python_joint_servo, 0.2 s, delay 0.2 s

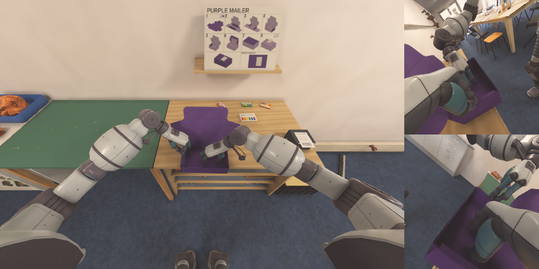R joints 39 42 -57 105 73 -58 -48, 514 -59 824, 9 2 -100, -2 100 2, 40, tips 21 28 153, 30 87 155, 6 88 154. L joints 33 38 -37 107 76 -79 -51, 521 110 902, -1 -2 -100, 3 100 -2, 0, tips 19 -54 152, 31 -61 154, 6 -60 153. Torso joints 567. Base. Head 0 50. Camera 102 0 1543, 64 0 -77, 0 -100 0
right.servo_j([0.686, 0.725, -0.994, 1.838, 1.267, -1.019, -0.845])
right.gripper.move(0.040)
right.move_thumb(0.021, 0.028, 0.153)
right.move_index(0.030, 0.087, 0.155)
right.move_middle(0.006, 0.088, 0.154)
left.servo_j([0.581, 0.670, -0.641, 1.872, 1.334, -1.381, -0.882])
left.gripper.move(0.000)
left.move_thumb(0.019, -0.054, 0.152)
left.move_index(0.031, -0.061, 0.154)
left.move_middle(0.006, -0.060, 0.153)
torso.move(0.567)
base.move(0.000, 0.000, 0.000)
head.move(-0.001, 0.874)

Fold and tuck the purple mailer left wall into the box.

right.servo_j([0.687, 0.717, -0.991, 1.828, 1.268, -1.001, -0.871])
right.gripper.move(0.052)
right.move_thumb(0.027, 0.018, 0.154)
right.move_index(0.029, 0.095, 0.155)
right.move_middle(0.006, 0.093, 0.154)
left.servo_j([0.579, 0.729, -0.582, 1.948, 1.377, -1.388, -0.834])
left.move_thumb(0.024, -0.075, 0.142)
left.move_index(0.029, -0.048, 0.148)
left.move_middle(0.006, -0.057, 0.150)
torso.move(0.566)
